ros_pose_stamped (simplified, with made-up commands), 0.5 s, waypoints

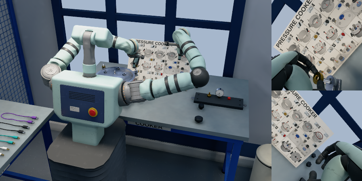R 463 -379 1143, 0 0 -100, 100 0 0, 9, tips 14 24 91, 15 55 92, 6 36 62. L 495 -102 1038, 0 8 -100, -100 0 0, 9, tips 14 -23 91, 15 -53 92, 6 -38 53. Base. Camera -1162 -621 1924, 81 26 -52, 29 -96 -1
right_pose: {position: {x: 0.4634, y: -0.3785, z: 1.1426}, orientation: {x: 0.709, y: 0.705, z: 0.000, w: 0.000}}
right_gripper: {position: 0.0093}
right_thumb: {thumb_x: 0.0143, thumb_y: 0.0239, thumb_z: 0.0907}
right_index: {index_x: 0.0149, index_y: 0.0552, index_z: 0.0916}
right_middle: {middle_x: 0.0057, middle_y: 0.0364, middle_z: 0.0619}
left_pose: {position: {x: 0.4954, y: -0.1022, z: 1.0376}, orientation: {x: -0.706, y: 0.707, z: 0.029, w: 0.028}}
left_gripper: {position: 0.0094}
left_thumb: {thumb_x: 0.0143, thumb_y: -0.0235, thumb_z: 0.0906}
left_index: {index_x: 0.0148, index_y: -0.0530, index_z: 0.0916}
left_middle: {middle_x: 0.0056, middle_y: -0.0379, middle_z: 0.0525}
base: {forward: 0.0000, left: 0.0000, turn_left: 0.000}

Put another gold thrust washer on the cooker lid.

right_gripper: {position: 0.0095}
right_thumb: {thumb_x: 0.0144, thumb_y: 0.0242, thumb_z: 0.0910}
right_index: {index_x: 0.0143, index_y: 0.0559, index_z: 0.0918}
right_middle: {middle_x: 0.0057, middle_y: 0.0364, middle_z: 0.0620}
left_pose: {position: {x: 0.4953, y: -0.1034, z: 1.0248}, orientation: {x: -0.706, y: 0.707, z: 0.029, w: 0.027}}
left_gripper: {position: 0.0000}
left_thumb: {thumb_x: 0.0143, thumb_y: -0.0275, thumb_z: 0.0887}
left_index: {index_x: 0.0158, index_y: -0.0468, index_z: 0.0889}
left_middle: {middle_x: 0.0056, middle_y: -0.0380, middle_z: 0.0525}
base: {forward: 0.0000, left: 0.0001, turn_left: 0.000}
